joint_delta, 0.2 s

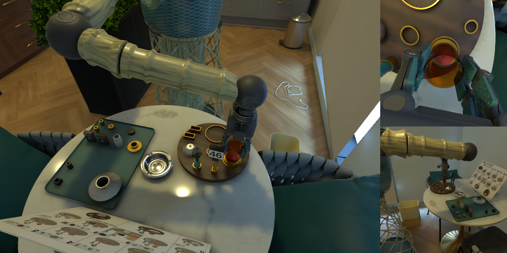R joints 82 25 81 92 82 80 -84, 757 1 850, -2 -4 -100, 47 88 -4, 50. Torso joints 717. Camera 1169 -229 1431, -68 13 -72, 22 98 -3

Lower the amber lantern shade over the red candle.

R499490494488502509499494
